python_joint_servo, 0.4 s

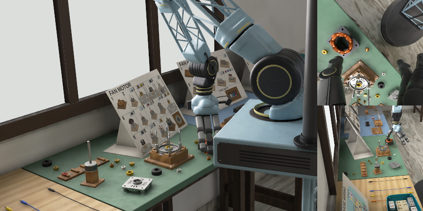R joints 1 45 -47 136 74 33 132, 387 -296 895, 0 0 -100, -49 87 0, 152, tips 0 -91 177, 30 124 157, 0 90 178, -30 125 157. Torso joints 580. Base. Camera -184 1257 1524, 42 -86 -29, -90 -42 -6
arm.servo_j([0.014, 0.785, -0.825, 2.368, 1.284, 0.567, 2.301])
arm.gripper.move(0.152)
arm.move_thumb(0.000, -0.091, 0.177)
arm.move_index(0.030, 0.124, 0.157)
arm.move_middle(0.000, 0.090, 0.178)
arm.move_ring(-0.030, 0.125, 0.157)
torso.move(0.580)
base.move(0.000, 0.000, 0.000)

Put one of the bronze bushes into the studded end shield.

arm.servo_j([-0.099, 0.703, -0.920, 2.386, 1.137, 0.599, 2.347])
arm.gripper.move(0.131)
arm.move_thumb(0.000, -0.077, 0.176)
arm.move_index(0.030, 0.125, 0.157)
arm.move_middle(0.000, 0.075, 0.178)
arm.move_ring(-0.030, 0.124, 0.157)
